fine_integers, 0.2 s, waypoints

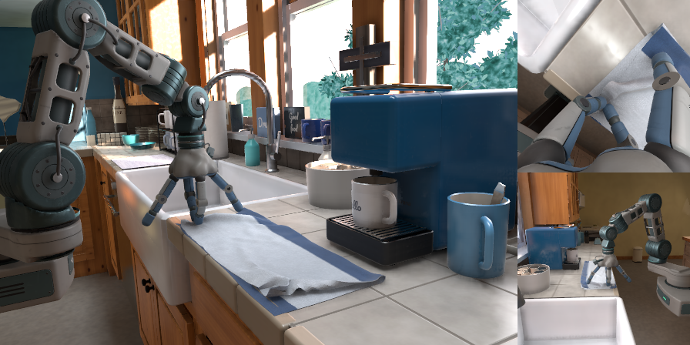R 448 -7 24, 0 0 -100, 2 -100 0, 0, tips 0 -7 159, 107 0 151, 0 11 159, -114 0 147. Camera 174 -940 285, 42 89 -17, 90 -43 -5
44819,-728,2428,-31401,-348,29,0,0,-657,15930,10672,0,15060,0,1114,15890,-11387,0,14680

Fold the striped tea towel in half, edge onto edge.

44847,-978,2277,-31395,-347,18,0,0,201,15487,10679,0,15054,0,119,15393,-11378,0,14609
